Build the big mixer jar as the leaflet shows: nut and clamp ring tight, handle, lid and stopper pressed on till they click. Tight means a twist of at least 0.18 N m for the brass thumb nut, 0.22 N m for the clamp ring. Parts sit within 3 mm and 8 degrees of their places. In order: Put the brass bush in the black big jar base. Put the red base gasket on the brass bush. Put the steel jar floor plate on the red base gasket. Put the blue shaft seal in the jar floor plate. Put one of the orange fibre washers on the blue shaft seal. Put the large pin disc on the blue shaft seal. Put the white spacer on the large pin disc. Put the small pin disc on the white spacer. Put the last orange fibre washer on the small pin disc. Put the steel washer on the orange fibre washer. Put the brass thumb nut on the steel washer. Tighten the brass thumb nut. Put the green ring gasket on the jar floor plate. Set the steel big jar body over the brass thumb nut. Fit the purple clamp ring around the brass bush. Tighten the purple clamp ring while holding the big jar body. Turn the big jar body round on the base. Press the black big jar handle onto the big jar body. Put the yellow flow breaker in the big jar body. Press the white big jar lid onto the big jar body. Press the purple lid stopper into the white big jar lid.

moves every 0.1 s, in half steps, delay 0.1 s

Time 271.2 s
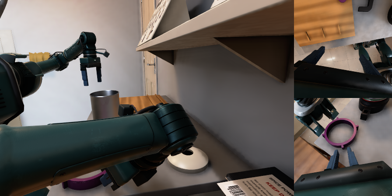C514 R476565332444571542560500580027e445516267 L428532465499600500472500404110e370504502

R490510506
hold
hold
R500500500500500498473
hold
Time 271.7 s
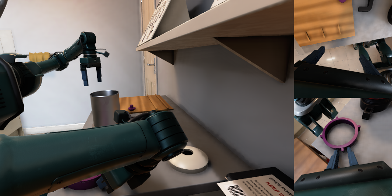C514 R473567333444571542560500580027e445517266 L428532465499600500472500404110e370504502

hold
hold
hold
hold
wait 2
R500472500502508502500e494484490
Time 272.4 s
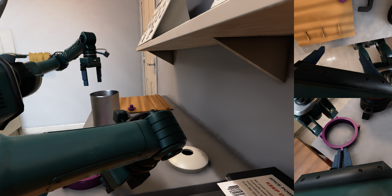C514 R473567333444571542560500580007e445516266 L428532465499600500472500404110e370504502

R498440500504516502500
R490418498508524502500
R482408498512528506500
R476400504514530508500
R470400512514530508500
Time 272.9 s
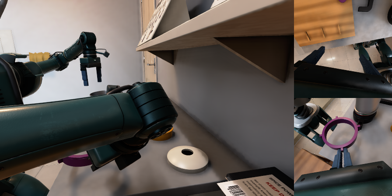C514 R471551333451567555573497568007e438511258 L428532465499600500472500404110e370504502

R470410526512534508500e452480462
R472422544506540506500
R474440566500544504500
R478458584494546502500
R480468594490546502500
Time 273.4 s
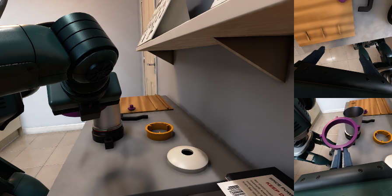C514 R464529341469561573591497542007e427506249 L428532465499600500472500404110e370504502

R480472594488546500500e520452524
R480476590490544500500e524438534
R482480582490540500500
R484488570490538500500
R488496556492536500500
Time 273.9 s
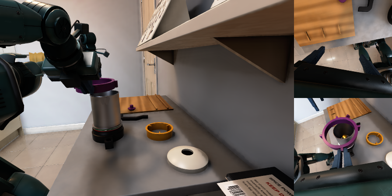C514 R457520368503568573600500496007e432492257 L428532465499600500472500404110e370504502

R492512536496532502500
R498524520498526502500
R500518508500516500500
hold
hold
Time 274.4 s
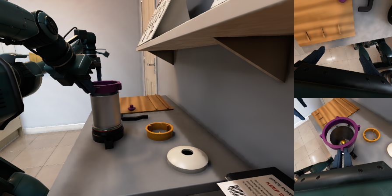C514 R455523377521571567595500470007e435480266 L428532465499600500472500404110e370504502

hold
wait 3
R502502500498500500500
R502506504496500500500
R504510506494500502500
R504510504494500502500
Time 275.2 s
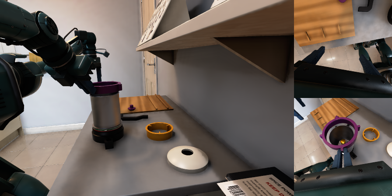C514 R456523377521572567595500470007e435480267 L428532465499600500472500404110e370504502

R502510504494500502500
R502510502494500502500
R502512500492500502500
R500512498492500502500
R500512498
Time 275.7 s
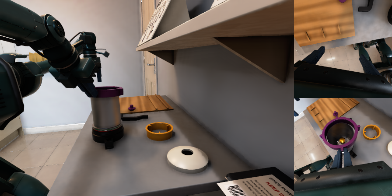C514 R456527378520577561595500470007e437478270 L428532465499600500472500404110e370504502

R500508500
R500506500
Re496494500
R498500496
R498500494
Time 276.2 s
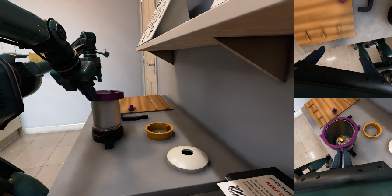C514 R457529378519578560595500470007e438478271 L428532465499600500472500404110e370504502

R498500496
R500502498502500500500
R500506498504500498500
R500508498506500496500
R500510500508500498500
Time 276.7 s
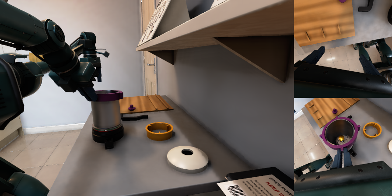C514 R456530377520577561595500470007e437479270 L428532465499600500472500404110e370504502

R500510500508500498500
R500510500508500498500
R500508500506500498500
R500508500504500498500
R500510502
